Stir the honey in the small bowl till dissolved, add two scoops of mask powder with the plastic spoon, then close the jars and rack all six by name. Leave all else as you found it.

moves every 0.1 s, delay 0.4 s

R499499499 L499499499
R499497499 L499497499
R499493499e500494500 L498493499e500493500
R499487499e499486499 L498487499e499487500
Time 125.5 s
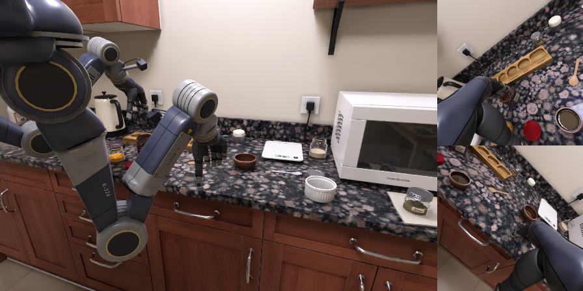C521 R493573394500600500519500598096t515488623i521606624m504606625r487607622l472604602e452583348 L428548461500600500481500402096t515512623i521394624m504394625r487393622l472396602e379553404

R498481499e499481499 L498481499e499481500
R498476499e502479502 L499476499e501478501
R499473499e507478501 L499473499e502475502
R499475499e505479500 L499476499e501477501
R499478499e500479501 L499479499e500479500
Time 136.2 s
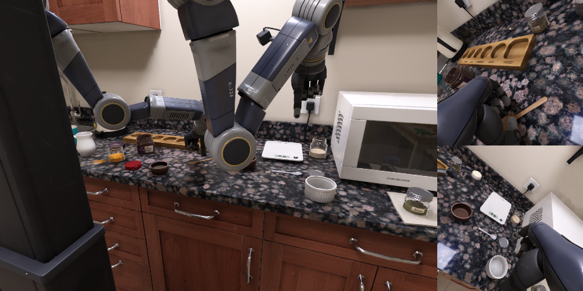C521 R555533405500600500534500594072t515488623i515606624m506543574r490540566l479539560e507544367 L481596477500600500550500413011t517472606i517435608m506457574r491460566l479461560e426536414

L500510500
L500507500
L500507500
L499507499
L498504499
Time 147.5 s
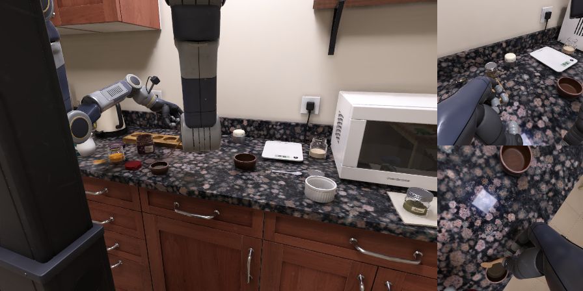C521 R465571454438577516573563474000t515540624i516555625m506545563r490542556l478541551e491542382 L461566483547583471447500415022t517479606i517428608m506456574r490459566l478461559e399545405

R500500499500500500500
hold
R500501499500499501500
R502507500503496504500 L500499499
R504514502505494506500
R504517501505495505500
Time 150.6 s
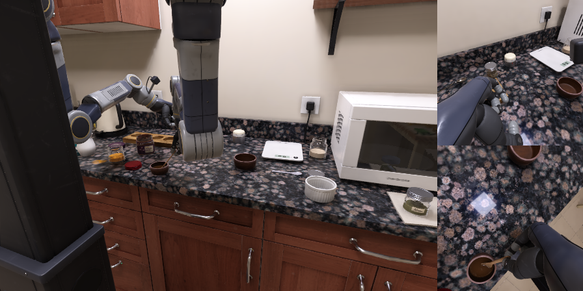C521 R463581449437577508576563486000t515540624i516555625m506545563r490542556l478541551e492544375 L462567483547583471447500415022t517479606i517428608m506456574r490459566l478461559e399545405

R491500496
R493499492
R498499490
R502499490
R506499492
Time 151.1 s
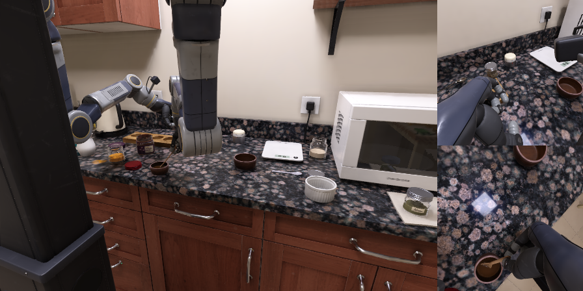C521 R460581452437577508576563486000t515540624i516555625m506545563r490542556l478541551e491543378 L461567483547583471447500415022t517479606i517428608m506456574r490459566l478461559e399545405

R509500496
R510501501
R509501505
R504500507
R498499507
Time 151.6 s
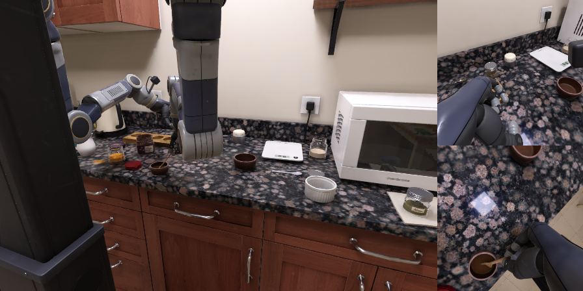C521 R461581448437577508576563486000t515540624i516555625m506545563r490542556l478541551e492544375 L461567483547583471447500415022t517479606i517428608m506456574r490459566l478461559e399545405

R493499505
R490499502
R490500497
R493500493
R498499491
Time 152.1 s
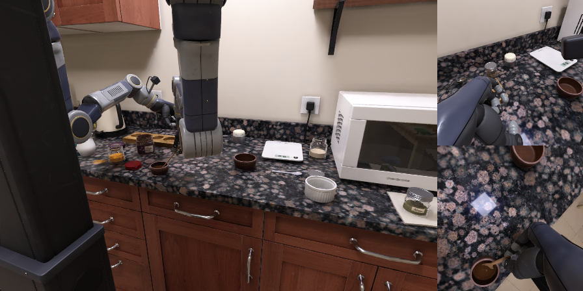C521 R462581452437577508576563486000t515540624i516555625m506545563r490542556l478541551e492543378 L462567483547583471447500415022t517479606i517428608m506456574r490459566l478461559e399545405

R502499490
R506499493
R509499496
R509500501
R508501505
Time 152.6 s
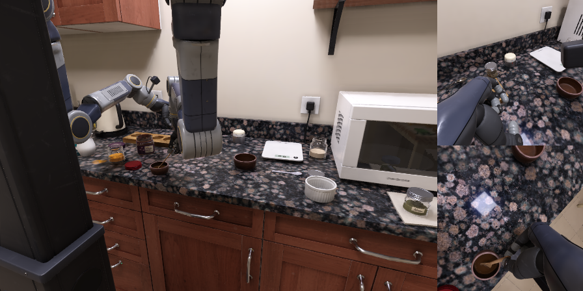C521 R460581449437577509576563486000t515540624i516555625m506545563r490542556l478541551e491544376 L461567483547583471447500415022t517479606i517428608m506456574r490459566l478461559e399545405

R503500509
R497499509
R493500506
R490500502
R491499497
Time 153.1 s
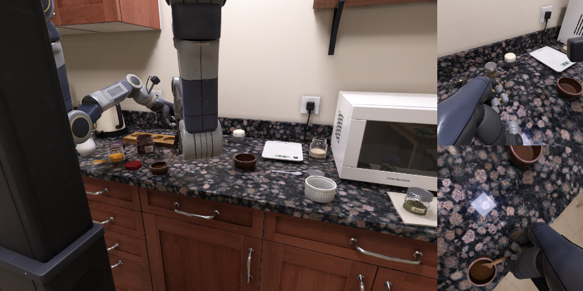C521 R463581451437577508576563486000t515540624i516555625m506545563r490542556l478541551e492544376 L462567483547583471447500415022t517479606i517428608m506456574r490459566l478461559e399545405

R493499493
R498499490
R503499489
R507499491
R509500495
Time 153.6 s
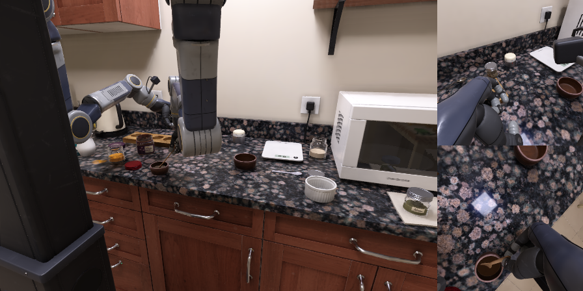C521 R459581452437577509576563486000t515540624i516555625m506545563r490542556l478541551e491543378 L461567483547583471447500415022t517479606i517428608m506456574r490459566l478461559e399545405

R509501501
R507500506
R502499509
R498499508
R494499505
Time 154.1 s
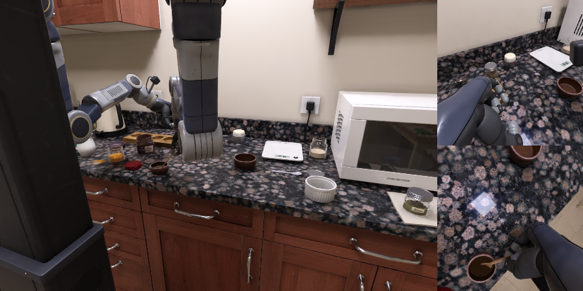C521 R463581449437577509576563486000t515540624i516555625m506545563r490542556l478541551e492544375 L462567483547583471447500415022t517479606i517428608m506456574r490459566l478461559e399545405

R491499501
R490499496
R493499492
R497499490
R501499490
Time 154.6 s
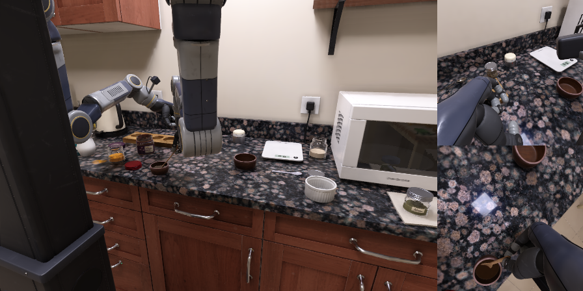C521 R461581452437577508576563486000t515540624i516555625m506545563r490542556l478541551e491543378 L461567483547583471447500415022t517479606i517428608m506456574r490459566l478461559e399545405

R506499493
R510500497
R509500501
R506500505
R502500508
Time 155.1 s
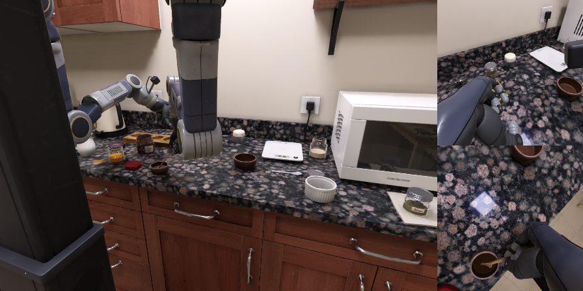C521 R460580449437577509576563486000t515540624i516555625m506545563r490542556l478541551e492544375 L461567483547583471447500415022t517479606i517428608m506456574r490459566l478461559e399545405

R498500509
R494500505t502509497i501491497r500501500l500501500
R491499501
R491499496
R493499493
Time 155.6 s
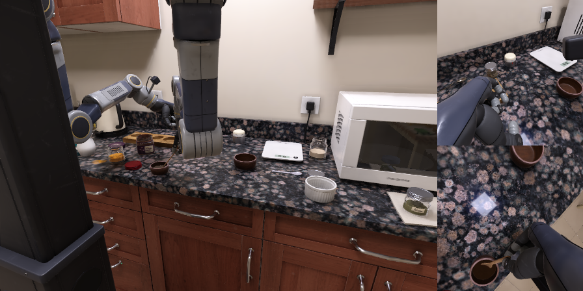C521 R463581452437577508576563486000t515540624i516555625m506545563r490542556l478541551e491543378 L462567483547583471447500415022t517479606i517428608m506456574r490459566l478461559e399545405

R496500494
R499500497
hold
hold
hold
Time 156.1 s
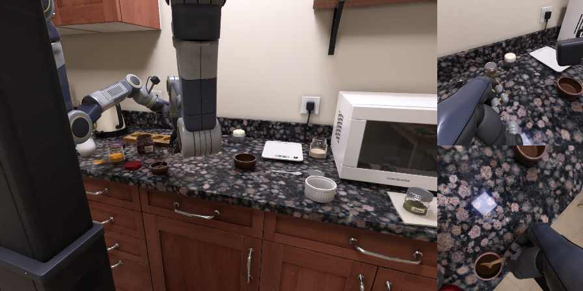C521 R459581451437577509576563486000t515540624i516555625m506545563r490543556l478542551e491543377 L461566483547583471447500415022t517479606i517428608m506456574r490459566l478461559e399545405

hold
hold
R501499495
R503500491
R507500492
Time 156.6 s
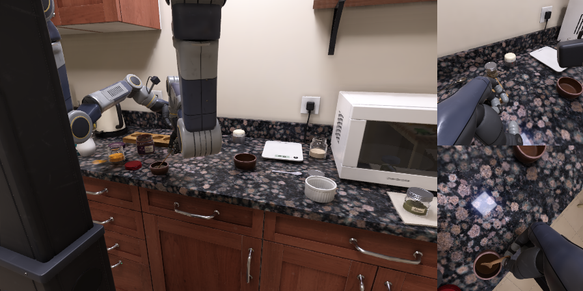C521 R459581451437577508576563486000t515540624i516555625m506545563r490543556l478542551e491543377 L461567483547583471447500415022t517479606i517428608m506456574r490459566l478461559e399545405

R510499497
R509499501
R507500505
R502500507
R498499508
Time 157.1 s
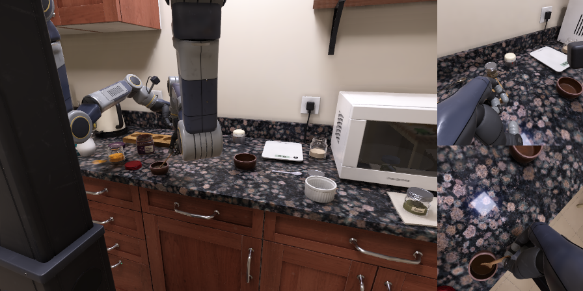C521 R461581448437577508576563486000t515540624i516555625m506545563r490543556l478542551e492544375 L461566483547583471447500415022t517479606i517428608m506456574r490459566l478461559e399545405

R493499505
R490499502
R491500497
R494500493
R498499489
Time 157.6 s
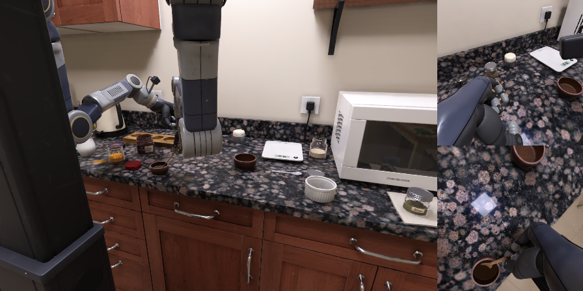C521 R462581452437577508576563486000t515540624i516555625m506545563r490543556l478542551e491543378 L462567483547583471447500415022t517479606i517428608m506456574r490459566l478461559e399545405

R503499488
R507500492
R509500496
R509500502
R507500506
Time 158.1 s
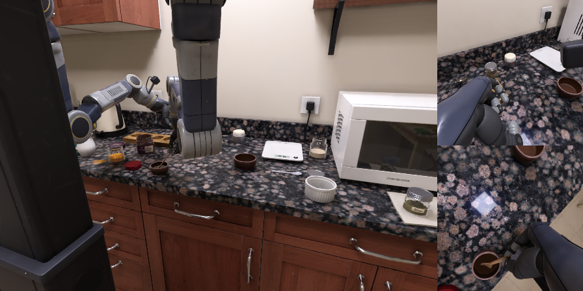C521 R459581449437577508576563486000t515540624i516555625m506545563r490543556l478542551e491544377 L461567483547583471447500415022t517479606i517428608m506456574r490459566l478461559e399545405

R502499509
R496499509
R492499506
R490499502
R491500496
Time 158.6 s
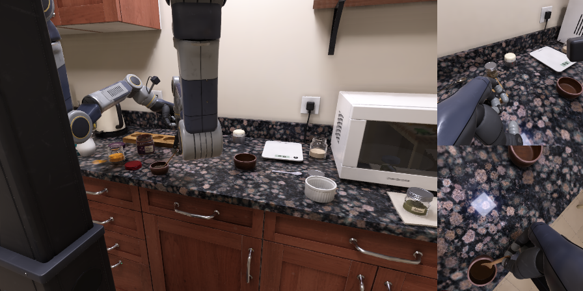C521 R463581451437577508576563486000t515540624i516555625m506545563r490543556l478542551e492544376 L462567483547583471447500415022t517479606i517428608m506456574r490459566l478461559e399545405

R494500492
R499500489
R503500489
R507500493
R510500497
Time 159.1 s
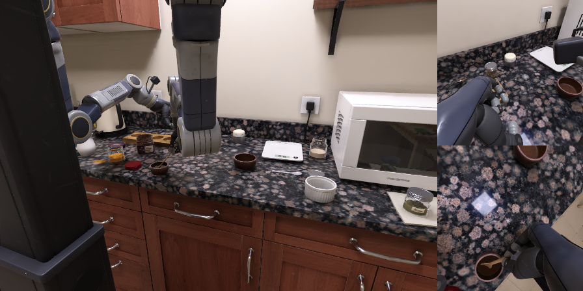C521 R459581451437577509576563486000t515540624i516555625m506545563r490543556l478542551e491543378 L461567483547583471447500415022t517479606i517428608m506456574r490459566l478461559e399545405

R509500501
R506499505
R502499508
R498499508
R494499504
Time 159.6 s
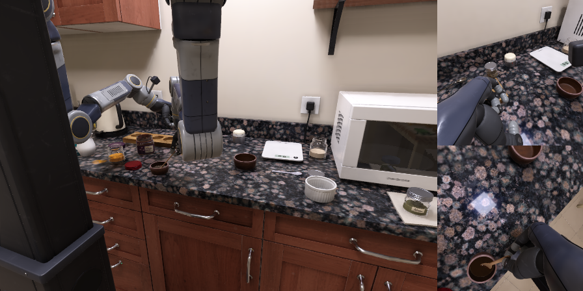C521 R462581449437577508576563486000t515540624i516555625m506545563r490543556l478542551e492544375 L462567483547583471447500415022t517479606i517428608m506456574r490459566l478461559e399545405

R491499501
R491500496
R493499493
R498499491
R503500490
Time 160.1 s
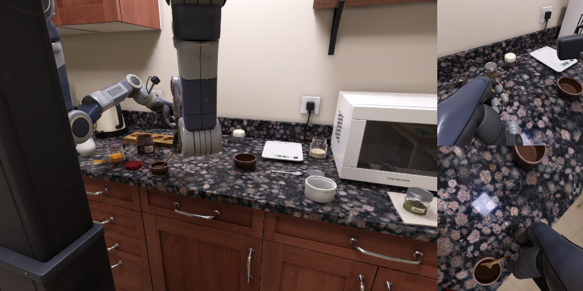C521 R461581452437577508576563486000t515540624i516555625m506545563r490543556l478542551e491543378 L461567483547583471447500415022t517479606i517428608m506456574r490459566l478461559e399545405

R507500493
R509500497
R509500502
R507500506
R502499508
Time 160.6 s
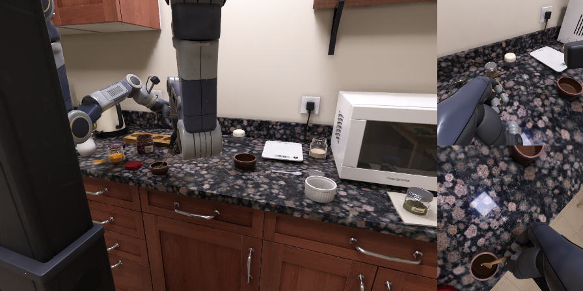C521 R461581449437577509576563486000t515540624i516555625m506545563r490543556l478542551e491544375 L461567483547583471447500415022t517479606i517428608m506456574r490459566l478461559e399545405

R497499508
R492499505
R490499501
R491500496
R494500492
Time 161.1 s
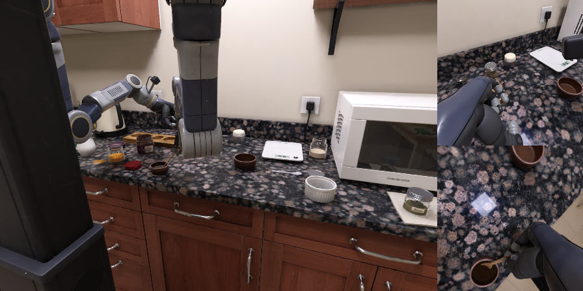C521 R463581452437577508576563486000t515540624i516555625m506545563r490543556l478542551e491543377 L462567483547583471447500415022t517479606i517428608m506456574r490459566l478461559e399545405

R498500489
R503499489
R507499493
R510499497
R509500501
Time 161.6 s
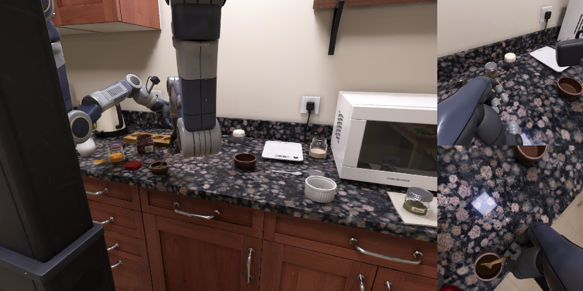C521 R459581450437577509576563486000t515540624i516555625m506545563r490543556l478542551e491544377 L461567483547583471447500415022t517479606i517428608m506456574r490459566l478461559e399545405

R507500505
R502499508
R498499508
R493499505
R490499501e502499505
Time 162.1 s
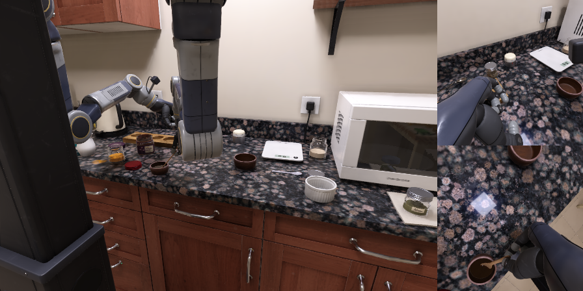C521 R463581450437577508576563486000t515540624i516555625m506545563r490543556l478542551e492544375 L462567483547583471447500415022t517479606i517428608m506456574r490459566l478461559e399545405

R491500496
R494500492
R498500489
R502500489
R506499493
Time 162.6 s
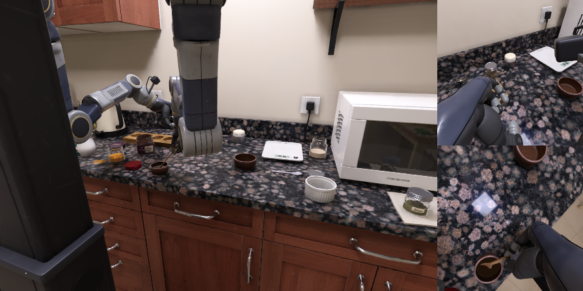C521 R460581452437577509576563486000t515540624i516555625m506545563r490543556l478542551e492543378 L461567483547583471447500415022t517479606i517428608m506456574r490459566l478461559e399545405

R509499497
R509500502
R508500506
R503500509t501508497i502490496
R497500509
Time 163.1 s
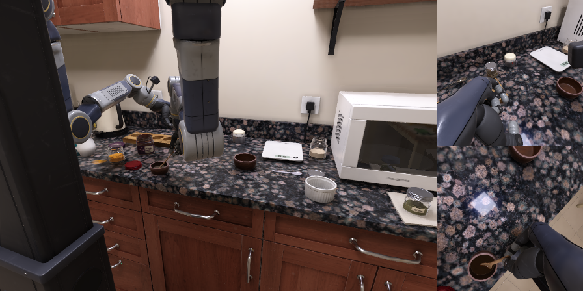C521 R462581448437577509576563486000t515540624i516555625m506545563r490543556l478542551e492544375 L461567483547583471447500415022t517479606i517428608m506456574r490459566l478461559e399545405

R493500505
R490500501
R490501496
R493500492
R498499489
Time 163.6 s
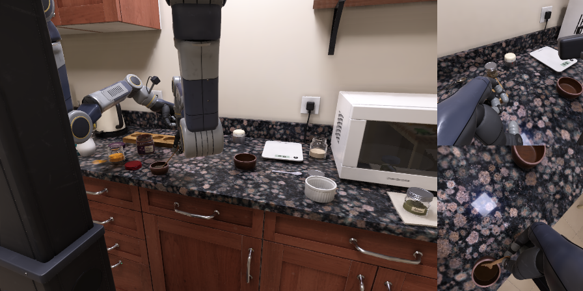C521 R462581453437577508576563486000t515540624i517554625m506545563r490543556l478542551e492543378 L462567483547583471447500415022t517479606i517428608m506456574r490459566l478461559e399545405

R503499489
R507498492
R509499496
R509499502
R508498506
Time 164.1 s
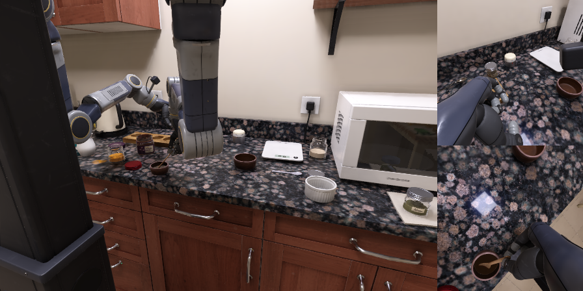C521 R460581449437577509576563486000t515540624i517554625m506545563r490543556l478542551e492544376 L461567483547583471447500415022t517479606i517428608m506456574r490459566l478461559e399545405

R503498508
R498499508
R497499505
R498499501
hold
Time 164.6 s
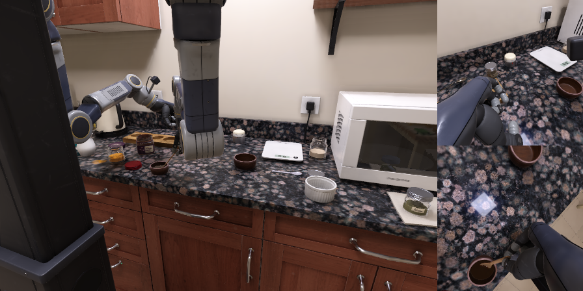C521 R464581451437577508576563486000t515540624i517554625m506545563r490543556l478542551e492544376 L462567483547583471447500415022t517479606i517428608m506456574r490459566l478461559e399545405

hold
hold
hold
hold
hold
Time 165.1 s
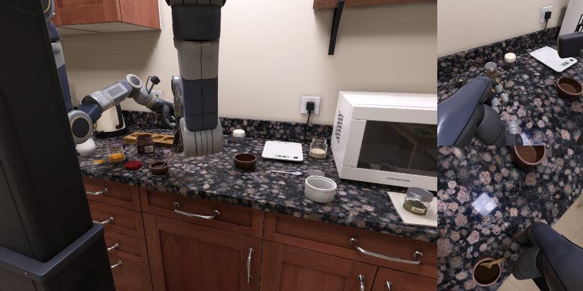C521 R463581452437577508576563486000t515540624i517554625m506545563r490543556l478542551e492543378 L461566483547583471447500415022t517479606i517428608m506456574r490459566l478461559e399545405

hold
hold
hold
hold
R496500500
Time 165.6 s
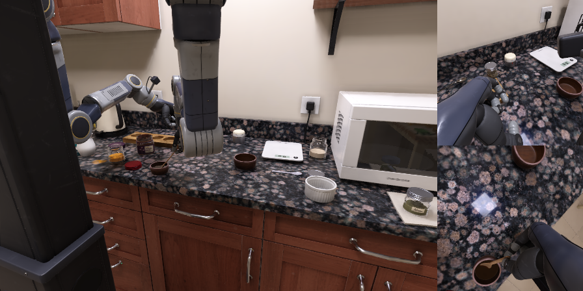C521 R463581452437577508576563486000t515540624i517554625m506545563r490543556l478542551e492543378 L461567483547583471447500415022t517479606i517428608m506456574r490459566l478461559e399545405

R491500500
R491500496
R493500492
R497500490
R502500490
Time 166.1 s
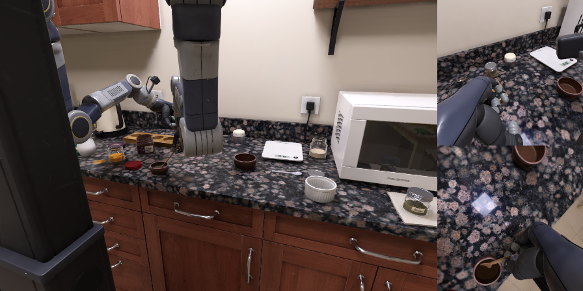C521 R461581452437577508576563486000t515540624i517554625m506545563r490543556l478542551e492543379 L462567483547583471447500415022t517479606i517428608m506456574r490459566l478461559e399545405

R507499492t502510497i501492497
R510499495
R509499501
R507499506
R503499509
